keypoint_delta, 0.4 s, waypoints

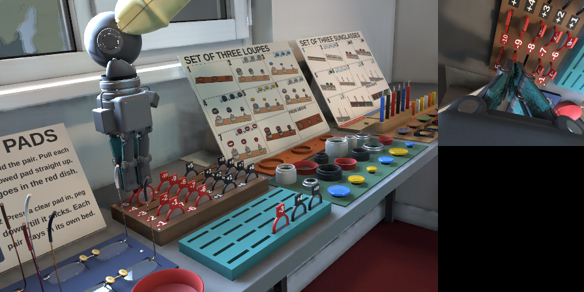R -165 238 621, 0 100 0, 70 0 -71, 3. Camera 294, -2 30 96, 100 8 0

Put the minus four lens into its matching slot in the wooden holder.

R500516500503500497496500504
